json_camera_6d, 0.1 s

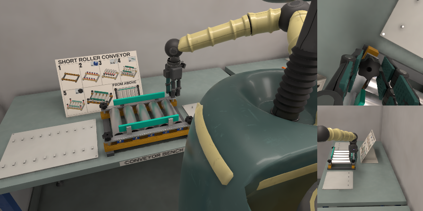R 75 -73 1100, 2 83 56, 45 50 -74, 37. Base. Camera 659, -2 -83 -56
{"arm": {"position": [0.075, -0.073, 1.100], "rotation": [0.893, -0.267, 0.363, 0.450, 0.496, -0.742], "gripper": 0.037}, "base": [0.000, 0.000, 0.000]}

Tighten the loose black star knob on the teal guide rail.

{"arm": {"position": [0.073, -0.073, 1.102], "rotation": [1.000, -0.012, -0.002, 0.005, 0.566, -0.824], "gripper": 0.027}, "base": [0.000, 0.000, 0.001]}
